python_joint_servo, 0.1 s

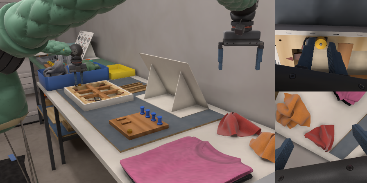R joints -34 116 26 95 111 -77 -22, 734 -624 322, 0 0 -100, -63 78 0, 110. L joints 73 72 -87 109 -99 79 106, 681 472 73, 0 0 -100, 93 -37 0, 25. Torso joints 688. Base. Camera -107 -1094 530, 60 74 -30, 76 -64 -4
right.servo_j([-0.592, 2.029, 0.452, 1.660, 1.929, -1.348, -0.392])
right.gripper.move(0.110)
left.servo_j([1.268, 1.263, -1.511, 1.904, -1.733, 1.374, 1.846])
left.gripper.move(0.025)
torso.move(0.688)
base.move(0.000, 0.000, 0.000)

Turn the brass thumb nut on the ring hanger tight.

left.servo_j([1.254, 1.260, -1.505, 1.900, -1.739, 1.370, 1.996])
